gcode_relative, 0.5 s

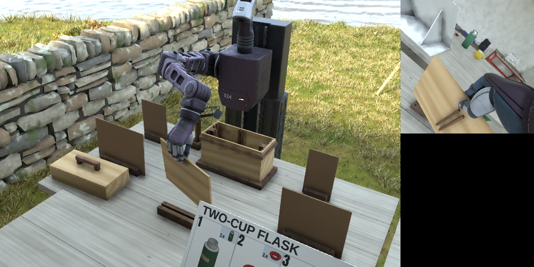R 628 83 237, 0 0 -100, 100 -4 0, 0, tips 16 33 103, 17 46 106, 6 43 104, -10 39 101, -22 40 91. Base. Camera 1466 645 893, -75 -45 -49, -52 86 1

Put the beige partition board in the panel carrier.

G91 G1 X-71.4 Y4.8 Z39.2
M100 (thumb) -1.1 -0.5 0.6
